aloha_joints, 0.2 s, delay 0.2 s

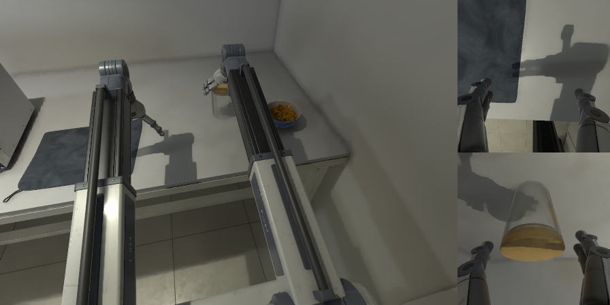R joints 0 102 257 2 -66 -94, 856 -167 143, 58 3 -82, -5 100 0, 126, tips 0 -75 145, 12 74 146, -12 74 146. L joints 0 102 227 0 -102 90, 684 170 98, 0 0 -100, 0 -100 0, 126, tips 0 75 145, 12 -74 147, -12 -74 147. Torso joints 687. Camera 39 -16 666, 65 -14 -74, -21 -98 0
[0.000, 1.783, 0.227, 0.000, -1.783, 1.570, 1.00, 0.000, 0.075, 0.145, 0.012, -0.074, 0.147, -0.012, -0.074, 0.147, 0.006, 1.773, 0.257, 0.038, -1.158, -1.633, 1.00, 0.000, -0.075, 0.145, 0.012, 0.074, 0.146, -0.012, 0.074, 0.146, 0.687]

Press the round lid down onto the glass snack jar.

[0.000, 1.783, 0.227, 0.000, -1.783, 1.570, 1.00, 0.000, 0.075, 0.145, 0.012, -0.074, 0.147, -0.012, -0.074, 0.147, 0.010, 1.804, 0.225, 0.040, -1.189, -1.635, 1.00, 0.000, -0.075, 0.145, 0.012, 0.074, 0.146, -0.012, 0.074, 0.146, 0.687]
